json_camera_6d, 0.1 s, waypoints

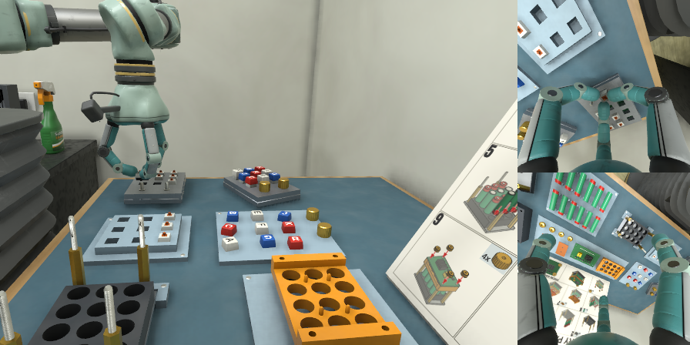R -55 -87 110, -4 96 28, -15 -29 95, 142, tips 0 -82 147, 71 41 147, -71 41 147. L -195 5 568, -3 96 28, -99 1 -15, 13, tips 0 15 132, 14 -7 133, -12 -7 133. Camera 1025, 4 -96 -28
{"right": {"position": [-0.055, -0.087, 0.110], "rotation": [-0.988, 0.002, -0.153, -0.147, -0.287, 0.947], "gripper": 0.142, "thumb": [0.000, -0.082, 0.147], "index": [0.071, 0.041, 0.147], "middle": [-0.071, 0.041, 0.147]}, "left": {"position": [-0.195, 0.005, 0.568], "rotation": [0.146, 0.279, -0.949, -0.989, 0.010, -0.149], "gripper": 0.013, "thumb": [0.000, 0.015, 0.132], "index": [0.014, -0.007, 0.133], "middle": [-0.012, -0.007, 0.133]}}

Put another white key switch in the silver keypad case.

{"right": {"position": [-0.055, -0.087, 0.109], "rotation": [-0.988, 0.002, -0.153, -0.147, -0.286, 0.947], "gripper": 0.142, "thumb": [0.000, -0.082, 0.147], "index": [0.071, 0.041, 0.147], "middle": [-0.071, 0.041, 0.147]}, "left": {"position": [-0.210, -0.003, 0.615], "rotation": [0.149, 0.283, -0.948, -0.988, 0.004, -0.154], "gripper": 0.000, "thumb": [0.000, 0.009, 0.129], "index": [0.005, -0.002, 0.126], "middle": [-0.004, -0.003, 0.126]}}
